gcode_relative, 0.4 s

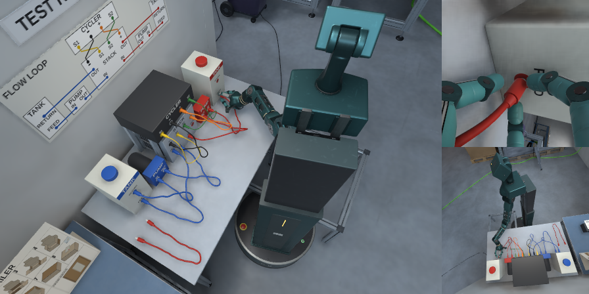R 478 440 860, 41 84 -35, 60 4 80, 30, tips 0 -23 153, 20 12 152, -20 12 152. Base. Camera -508 115 2055, 47 18 -86, 25 -97 -6

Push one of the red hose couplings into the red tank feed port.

G91 G1 X-0.6 Y-1.3 Z1.0 A0.0 B0.8 C0.4 S29.1
M100 (thumb) 0.0 1.1 0.0
